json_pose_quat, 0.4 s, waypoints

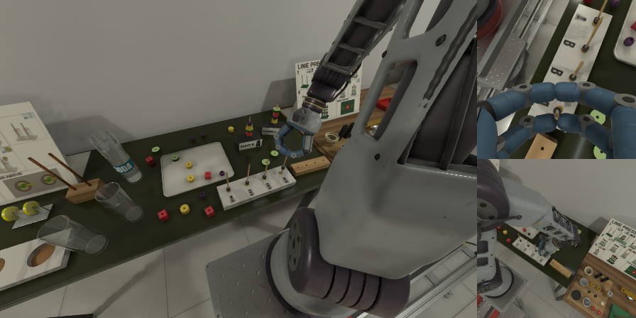R 577 -108 144, -22 47 -85, 91 42 0, 0, tips 18 -6 129, 18 5 129, -18 8 131, -18 -7 131. Base. Head -21 48. Camera 305 162 519, 62 -24 -75, -36 -93 0
{"arm": {"position": [0.577, -0.108, 0.144], "rotation": [0.229, -0.517, -0.812, -0.147], "gripper": 0.000, "thumb": [0.018, -0.006, 0.129], "index": [0.018, 0.005, 0.129], "middle": [-0.018, 0.008, 0.131], "ring": [-0.018, -0.007, 0.131]}, "base": [0.000, 0.000, 0.000], "head": [-0.369, 0.844]}

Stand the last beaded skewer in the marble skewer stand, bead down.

{"arm": {"position": [0.581, -0.106, 0.141], "thumb": [0.018, -0.003, 0.127], "index": [0.018, -0.002, 0.125], "middle": [-0.018, -0.002, 0.125], "ring": [-0.018, 0.002, 0.124]}}
